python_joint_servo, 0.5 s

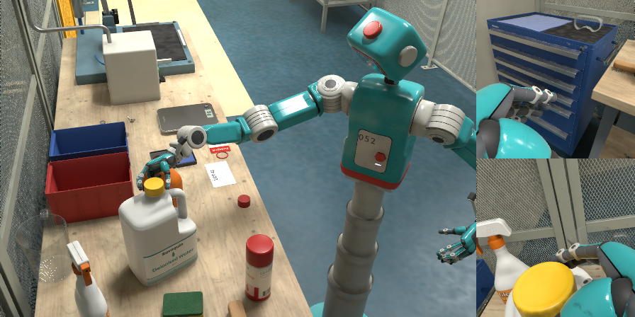R joints 67 39 -10 36 53 -36 47, 530 -385 264, 79 45 -41, 50 -87 0, 53, tips 10 -1 82, 15 63 83, 4 62 83, -7 27 44, -14 26 39. L joints -31 44 39 120 98 -57 20, 266 236 172, 14 -81 -57, -98 -17 0, 63, tips 10 8 81, 14 -70 82, 3 -70 83, -8 -70 80, -19 -69 68. Torso joints 486. Camera 1174 227 988, -69 -41 -60, -51 86 0
right.servo_j([1.168, 0.682, -0.179, 0.635, 0.918, -0.634, 0.825])
right.gripper.move(0.053)
right.move_thumb(0.010, -0.001, 0.082)
right.move_index(0.015, 0.063, 0.083)
right.move_middle(0.004, 0.062, 0.083)
right.move_ring(-0.007, 0.027, 0.044)
right.move_little(-0.014, 0.026, 0.039)
left.servo_j([-0.543, 0.775, 0.678, 2.099, 1.718, -0.987, 0.344])
left.gripper.move(0.063)
left.move_thumb(0.010, 0.008, 0.081)
left.move_index(0.014, -0.070, 0.082)
left.move_middle(0.003, -0.070, 0.083)
left.move_ring(-0.008, -0.070, 0.080)
left.move_little(-0.019, -0.069, 0.068)
torso.move(0.486)

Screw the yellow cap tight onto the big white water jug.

right.servo_j([1.137, 0.688, -0.190, 0.696, 0.837, -0.631, 0.945])
right.gripper.move(0.044)
right.move_thumb(0.009, 0.003, 0.082)
right.move_index(0.016, 0.056, 0.083)
right.move_middle(0.005, 0.058, 0.083)
right.move_ring(-0.007, 0.027, 0.043)
left.move_index(0.014, -0.069, 0.082)
